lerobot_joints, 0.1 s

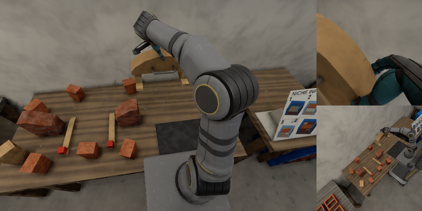R joints 6 16 28 85 -48 57 29, 563 53 389, 2 -42 -91, 100 1 2, 62, tips 13 3 105, 18 77 106, 3 77 105. Torso joints 570. Base. Head -8 55. Camera 14 146 772, 57 -8 -82, -14 -99 0
{"j1.pos": 5.9, "j2.pos": 15.7, "j3.pos": 28.2, "j4.pos": 84.6, "j5.pos": -48.1, "j6.pos": 56.9, "j7.pos": 29.3, "grip.pos": 77, "thumb_x.pos": 13.1, "thumb_y.pos": 2.6, "thumb_z.pos": 104.8, "index_x.pos": 18.4, "index_y.pos": 76.9, "index_z.pos": 105.6, "middle_x.pos": 3.4, "middle_y.pos": 77.3, "middle_z.pos": 105.4, "t1.pos": 570.5, "forward.pos": 0.0, "left.pos": 0.0, "turn_left.pos": 0.0, "pan.pos": -8.1, "tilt.pos": 55.0}

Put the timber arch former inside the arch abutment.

{"j1.pos": 5.8, "j2.pos": 15.6, "j3.pos": 28.3, "j4.pos": 84.3, "j5.pos": -48.0, "j6.pos": 57.3, "j7.pos": 29.1, "grip.pos": 58, "thumb_x.pos": 12.6, "thumb_y.pos": 38.5, "thumb_z.pos": 98.8, "index_x.pos": 16.7, "index_y.pos": 55.3, "index_z.pos": 104.5, "middle_x.pos": 3.2, "middle_y.pos": 63.8, "middle_z.pos": 104.0, "t1.pos": 570.8, "forward.pos": -5.6, "left.pos": 24.1, "turn_left.pos": 0.0, "pan.pos": -8.1, "tilt.pos": 55.0}
